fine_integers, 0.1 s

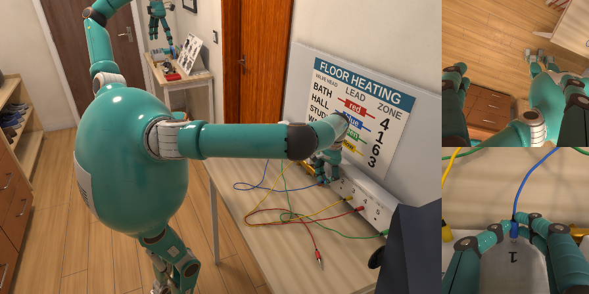R 487 -452 110, 0 0 -100, 24 97 0, 5, tips 0 -14 145, 12 7 146, -12 9 147. L 299 310 518, 0 0 -100, 0 -100 0, 126, tips 0 75 145, 12 -74 147, -12 -74 147. Base. Camera -294 -835 786, 51 66 -55, 78 -63 -3
48675,-45162,10983,-3771,-31159,67,518,0,-1413,14522,1152,705,14607,-1151,926,14672,29856,30992,51835,31412,12,70,12610,0,7513,14545,1152,-7405,14655,-1152,-7406,14655,0,0,0

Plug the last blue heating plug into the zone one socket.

50024,-45547,11083,-3795,-31252,72,0,0,451,13632,1151,-669,13934,-1152,-541,13980,29938,30945,51827,31414,11,54,12610,0,7514,14545,1152,-7405,14655,-1152,-7405,14655,3,-3,2
